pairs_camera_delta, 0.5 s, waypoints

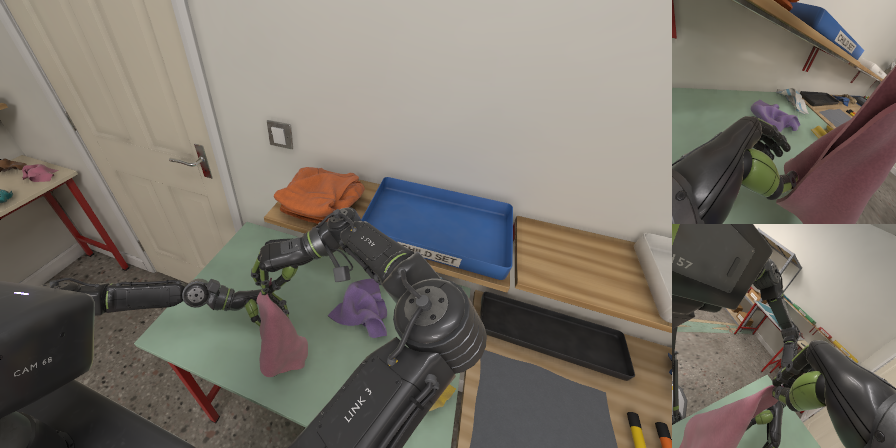R -150 137 703, -42 72 55, -89 -21 -39, 0, tips 16 37 125, 23 49 125, 4 50 125, -13 47 121, -28 49 109. L -155 264 873, 66 75 -8, -65 51 -57, 30, tips 15 -24 124, 21 -69 125, 4 -69 125, -12 -69 122, -27 -72 109. Base. Camera 923, 0 -75 -67

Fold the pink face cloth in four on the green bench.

R: position x=+0 y=+0 z=+0 thumb thumb_x=+1 thumb_y=+24 thumb_z=-10 index index_x=-3 index_y=-12 index_z=-5 middle middle_x=+0 middle_y=-6 middle_z=-3 ring ring_x=+0 ring_y=+1 ring_z=+0 little little_x=+0 little_y=+0 little_z=+0 | L: position x=-10 y=-7 z=+8 rotation rx=-0.1 ry=+4.0 rz=+3.7 grip=+1 thumb thumb_x=+0 thumb_y=+0 thumb_z=+0 index index_x=+0 index_y=+0 index_z=+0 middle middle_x=+0 middle_y=+0 middle_z=+0 ring ring_x=+0 ring_y=+0 ring_z=+0 little little_x=+0 little_y=+0 little_z=+0 | base forward=+0 left=+0 turn_left=+0.0
